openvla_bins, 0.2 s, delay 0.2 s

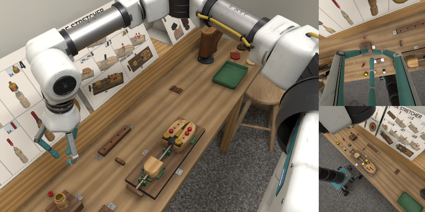R -260 135 751, -19 68 71, 97 2 24, 22, tips 0 -20 199, 9 6 199, -18 10 200. Base. Camera 835, 0 -72 -69

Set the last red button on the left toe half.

116 155 156 119 153 162 32 128 128 128 128 128 128 128 128 128 128 128 128
